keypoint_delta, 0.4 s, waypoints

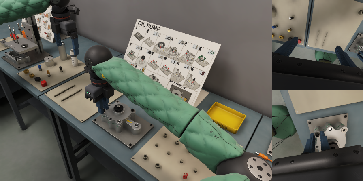R -109 534 581, 0 100 0, 60 0 80, 16. L -282 405 818, -1 100 0, 77 0 -64, 110. Base. Camera 1388, 2 61 79, 100 -3 0

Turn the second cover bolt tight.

R500500500515500492485500505 L500500500 B500500500
